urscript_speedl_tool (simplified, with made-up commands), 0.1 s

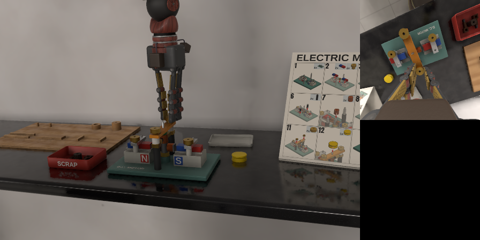R -40 246 1010, 0 100 0, -80 0 59, 23. Camera 376, -1 26 97, 100 5 0

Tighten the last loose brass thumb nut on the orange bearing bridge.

speedl(in_tool([0.000, -0.001, 0.000, 0.00, 0.00, 0.00]), a=5)
rq_move(155)
